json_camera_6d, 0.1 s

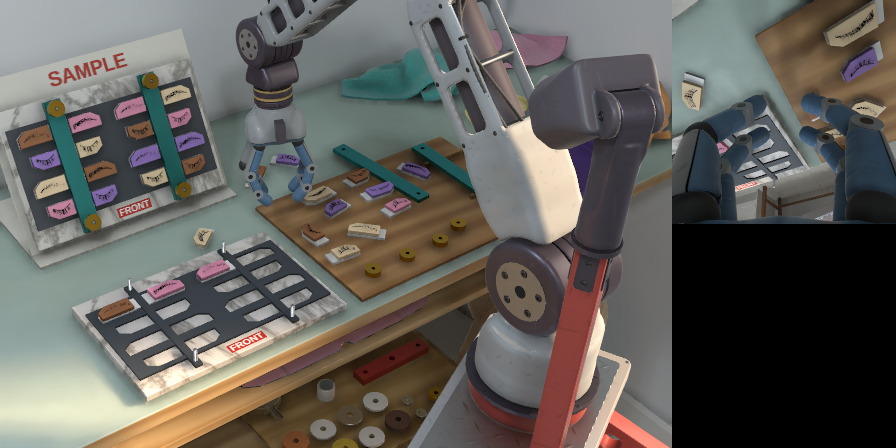R -89 -54 1712, 4 88 47, 97 -14 19, 32, tips 18 -24 147, 18 24 146, -18 24 147, -18 -24 147. Base. Camera 1051, 5 -81 -59
{"arm": {"position": [-0.089, -0.054, 1.712], "rotation": [-0.232, -0.447, 0.864, 0.972, -0.143, 0.187], "gripper": 0.032, "thumb": [0.018, -0.024, 0.147], "index": [0.018, 0.024, 0.146], "middle": [-0.018, 0.024, 0.147], "ring": [-0.018, -0.024, 0.147]}, "base": [0.000, 0.000, 0.000]}

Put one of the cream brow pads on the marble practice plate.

{"arm": {"position": [-0.070, -0.067, 1.741], "rotation": [0.196, -0.465, 0.864, 0.980, 0.130, -0.152], "gripper": 0.032, "thumb": [0.018, -0.024, 0.147], "index": [0.018, 0.024, 0.146], "middle": [-0.018, 0.024, 0.147], "ring": [-0.018, -0.024, 0.147]}, "base": [0.000, 0.000, 0.000]}
